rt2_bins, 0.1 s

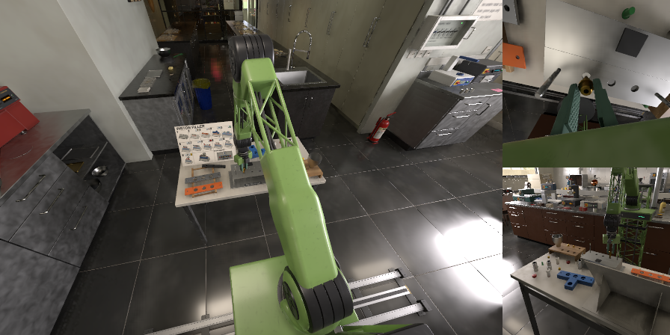R 785 79 118, 0 0 -100, 50 -87 0, 24. Base. Camera 19 179 938, 68 -13 -72, -19 -98 0

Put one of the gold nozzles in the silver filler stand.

0 128 128 121 128 128 128 237 128 128 128
